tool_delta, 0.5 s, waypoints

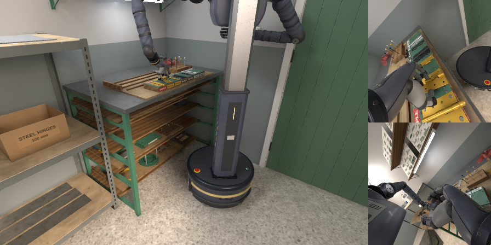R 292 93 1555, -61 -9 -79, -79 1 61, 45, tips 15 17 124, 21 77 125, 4 77 125, -12 78 122, -27 80 109. L -127 393 1361, 2 100 -1, -60 0 -80, 17, tips 16 -25 107, 17 -68 108, 7 -45 63, -10 -43 56, -22 -41 51. Base. Camera 1314, 1 46 89, 100 -1 0

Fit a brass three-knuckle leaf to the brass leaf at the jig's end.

R500500500500500500501t500499500i500501500m500500500r500500500l500500500 L498501503500513502485t500493496i501508497m500500501r500501501l500500500 B500500500
